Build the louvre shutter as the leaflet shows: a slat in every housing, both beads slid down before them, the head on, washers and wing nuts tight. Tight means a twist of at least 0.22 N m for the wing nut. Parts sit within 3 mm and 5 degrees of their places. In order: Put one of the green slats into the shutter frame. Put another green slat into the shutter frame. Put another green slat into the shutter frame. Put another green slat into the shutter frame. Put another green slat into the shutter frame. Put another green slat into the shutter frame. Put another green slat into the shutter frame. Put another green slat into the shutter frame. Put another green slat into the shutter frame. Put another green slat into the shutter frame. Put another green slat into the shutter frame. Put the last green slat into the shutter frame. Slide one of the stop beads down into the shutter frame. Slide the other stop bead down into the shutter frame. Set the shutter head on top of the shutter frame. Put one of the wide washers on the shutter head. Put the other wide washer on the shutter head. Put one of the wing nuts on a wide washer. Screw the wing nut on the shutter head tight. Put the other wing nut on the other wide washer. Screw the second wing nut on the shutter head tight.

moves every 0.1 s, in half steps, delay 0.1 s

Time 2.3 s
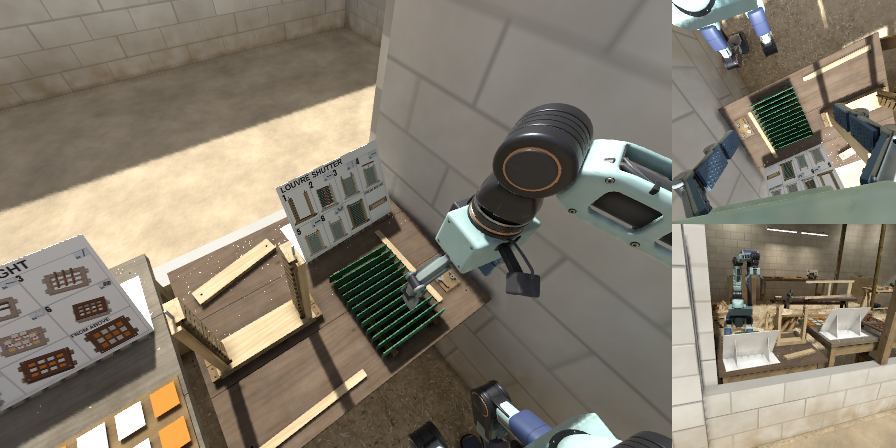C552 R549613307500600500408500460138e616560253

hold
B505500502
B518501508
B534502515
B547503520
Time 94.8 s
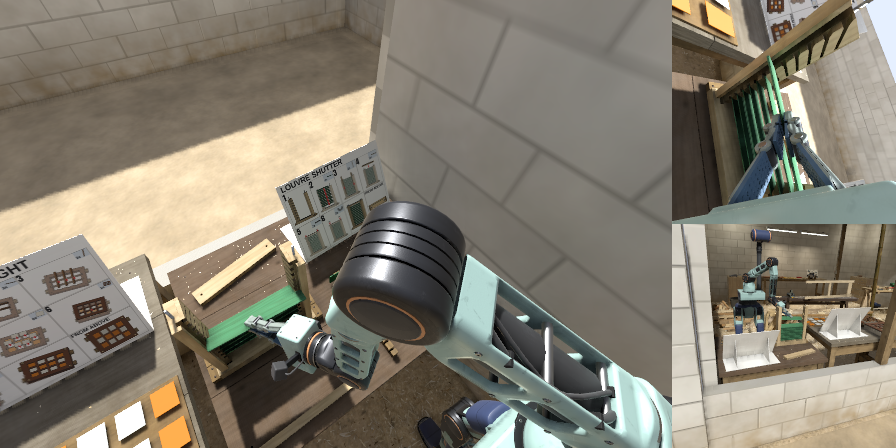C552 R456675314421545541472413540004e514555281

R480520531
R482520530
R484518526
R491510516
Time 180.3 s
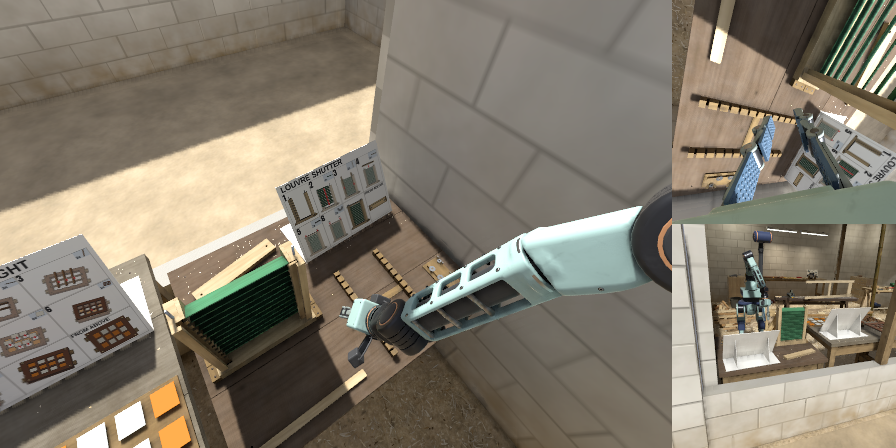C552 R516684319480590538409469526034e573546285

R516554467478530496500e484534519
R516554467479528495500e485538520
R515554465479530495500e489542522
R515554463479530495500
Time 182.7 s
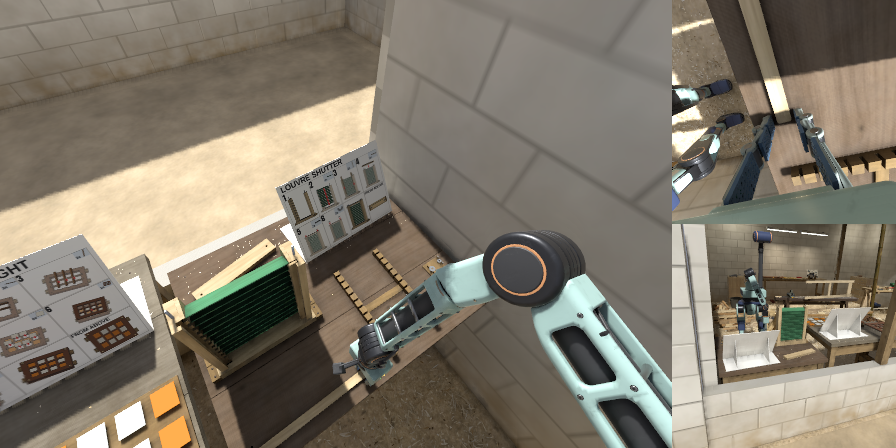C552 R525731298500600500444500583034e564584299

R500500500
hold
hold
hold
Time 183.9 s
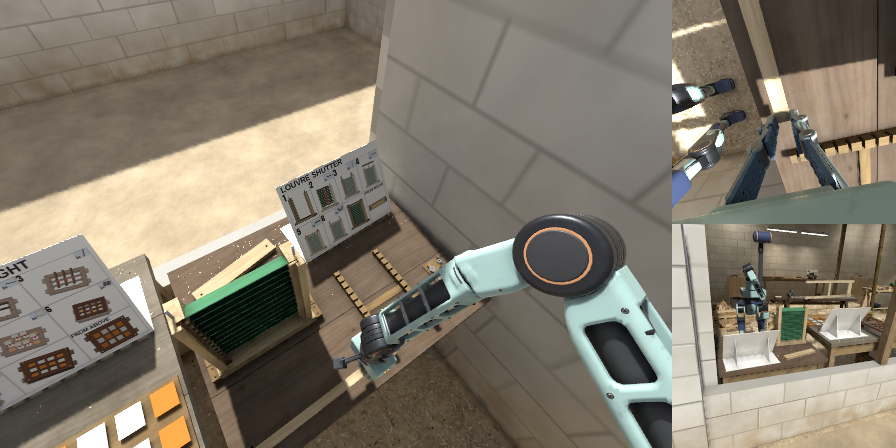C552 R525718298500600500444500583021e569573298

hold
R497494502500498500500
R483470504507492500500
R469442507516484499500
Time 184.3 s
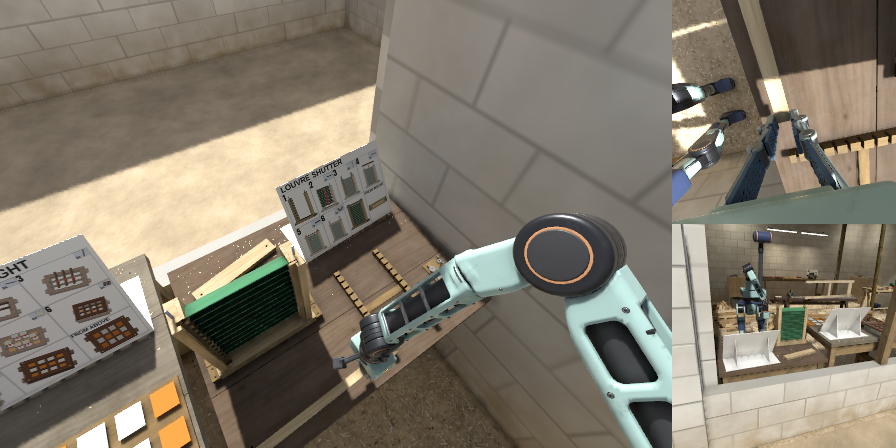C552 R524717299501600501443500582021e569573298

R460422506521480495500
R454414508523478494500
R451410507525476494500
R450404508527474496500
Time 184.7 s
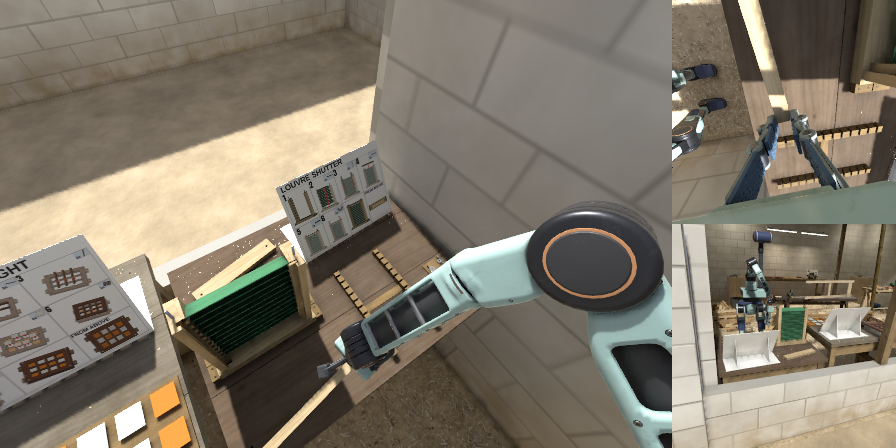C552 R515700300502599517431489571021e562560289

R448402509527474496500
R448402509527474496500
R449402507527476496500
R450402505527476496500
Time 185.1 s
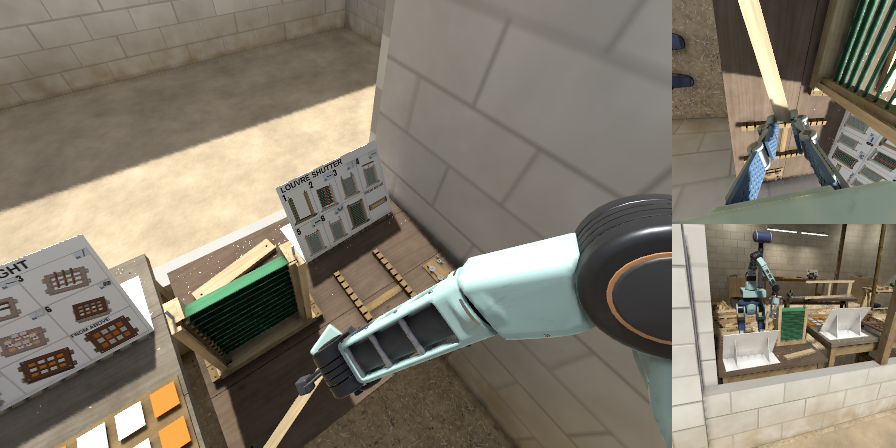C552 R504679302500593537418479553021e557545277

R449400507526476499500e501456453
R447400505526476499500
R450402505526476499500
R450402501526476499500
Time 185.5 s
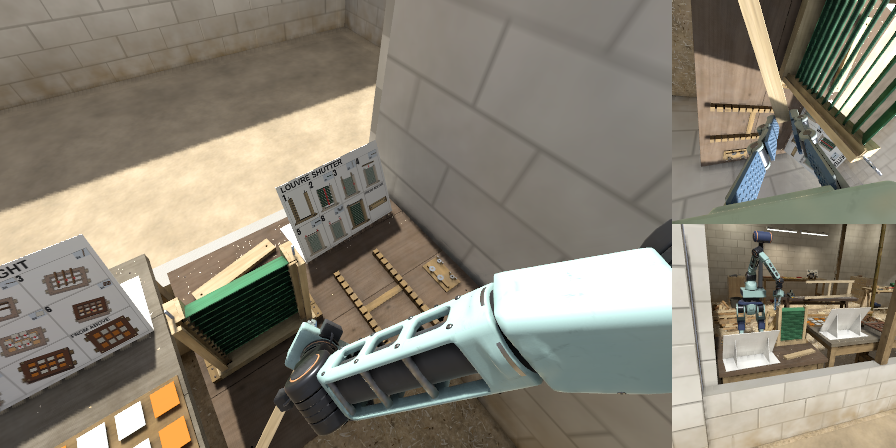C552 R493657304494584554409473533021e556535266

R451400500527478501500
R451400500526478502500
R453400499526480502500
R452398497527480503500
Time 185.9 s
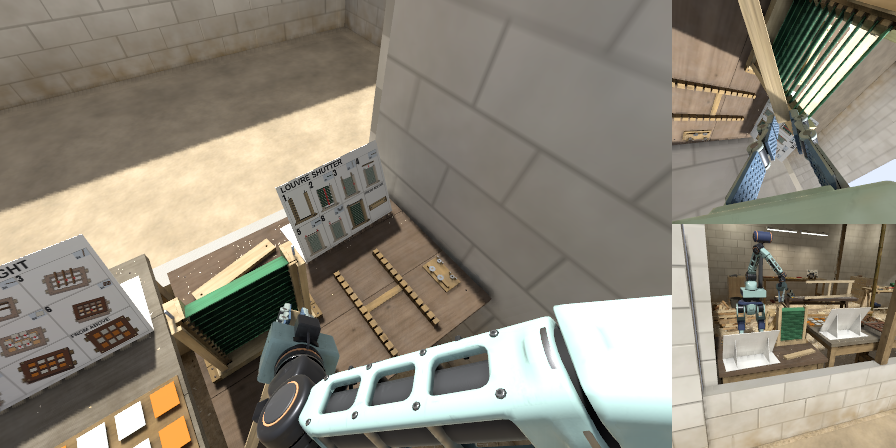C552 R483635304484572567406469511021e558527255

R452396497527480503500
R452398497525480504500
R453400499527482503500e514484475
R453400499528484502500
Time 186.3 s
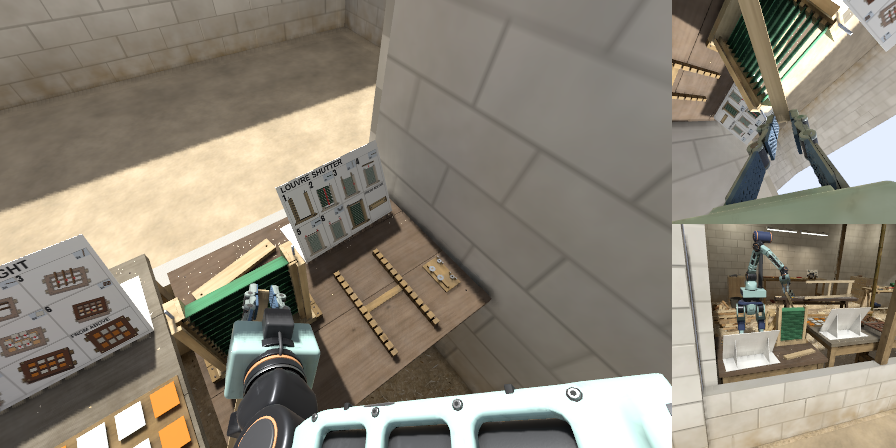C552 R472613303472558577406467491021e562521246

R454396500529484504500
R454398500529484504500
R454398500531486503500
R452398502531486503500
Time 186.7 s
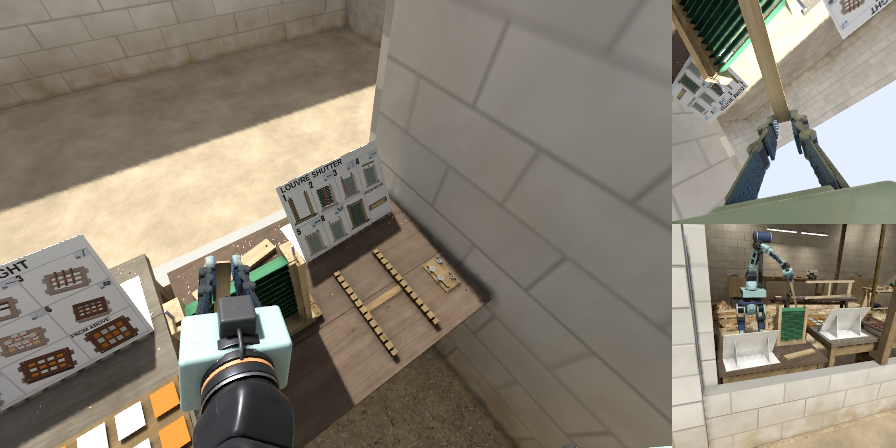C552 R462591304462540583409470473021e564519241

R452396502534486503500
R455398502534486503500
R453396503534488503500
R455400502531488503500
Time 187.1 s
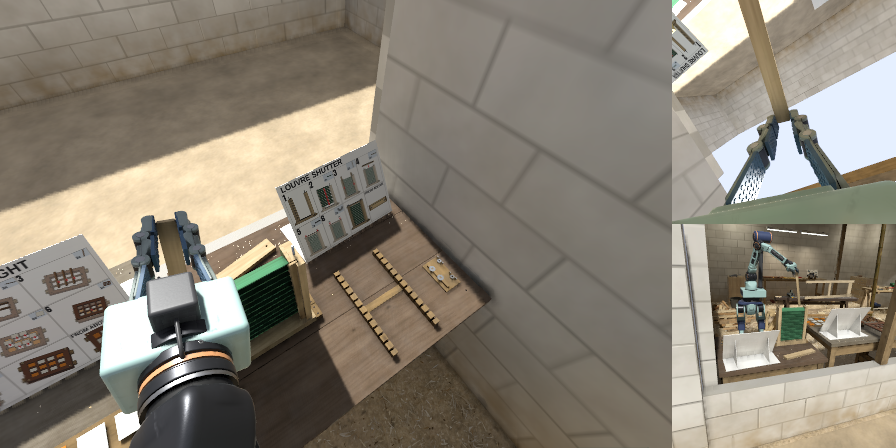C552 R452568304453519587412478457021e564518239

R458422503528488502500
R461446503526490502500
R471488503516494501500e482514520
R485516503
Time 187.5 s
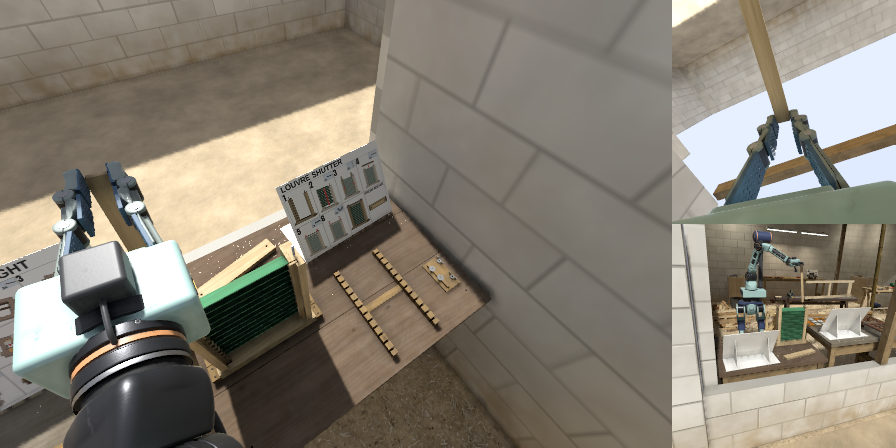C552 R443553305447501585416487448021e561519239

R497520502
hold
R500502500500500500500
R500500500
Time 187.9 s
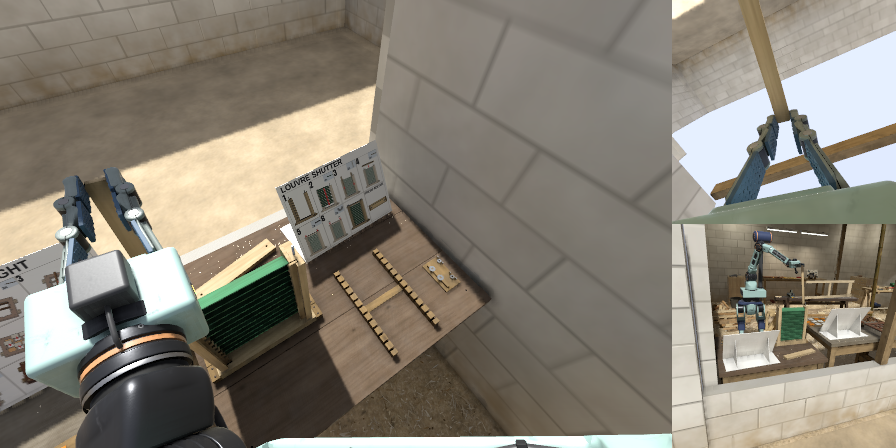C552 R442556305447500585416488447021e559521242

hold
hold
R497506502
R492512506
R493514505
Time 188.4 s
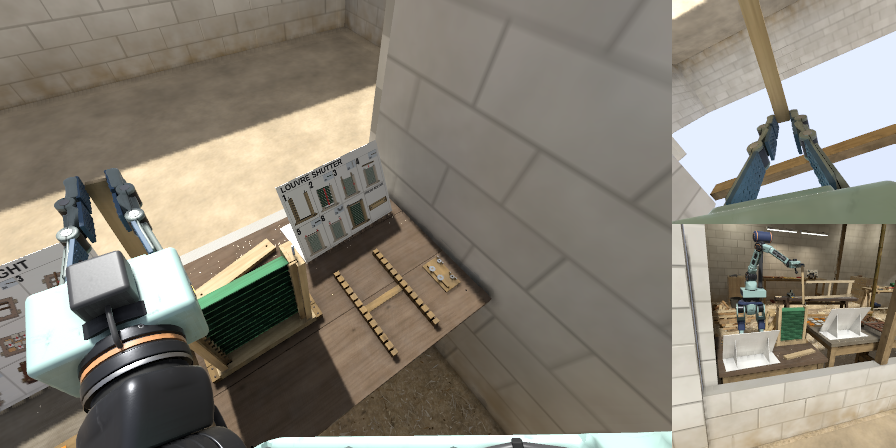C552 R442557306447500585416488447021e559521242

R498512501
R502508499
R500506500
hold
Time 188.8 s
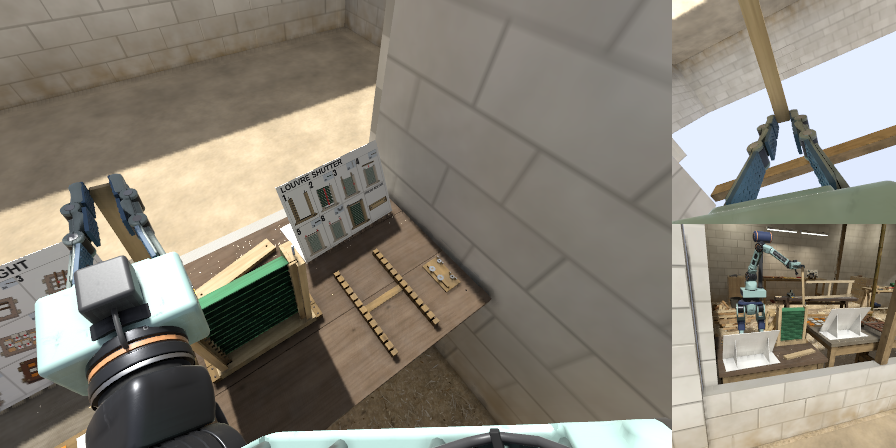C552 R441559306447500585416488447021e557522243

hold
hold
R501502502
R501506502
R501508502
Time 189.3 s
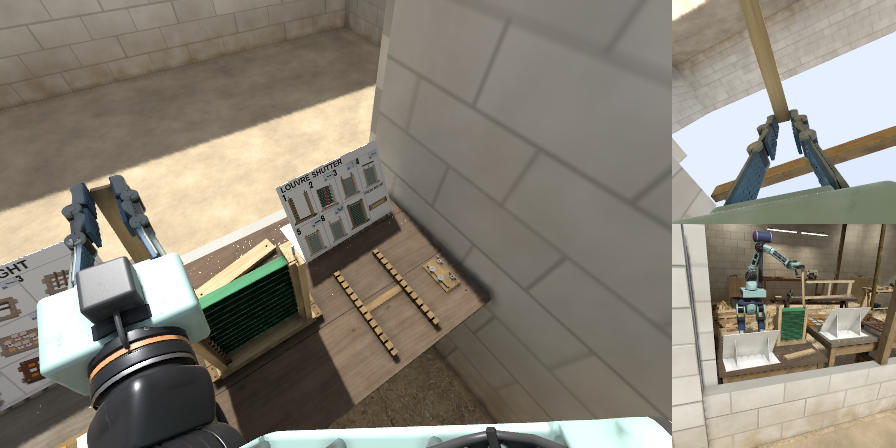C552 R441560306447500585416488447021e557522243

R502506499
R502506499
R500508500
R497510500
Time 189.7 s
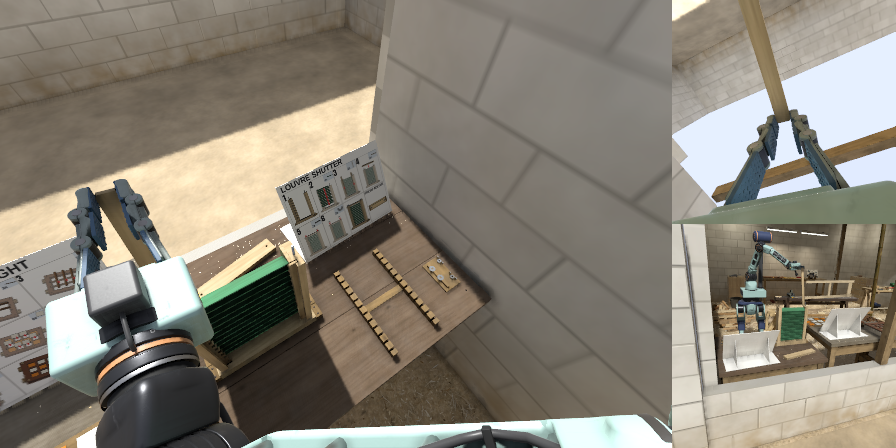C552 R441561306447500585416488447021e557523243

R497510500
hold
R500502500
hold
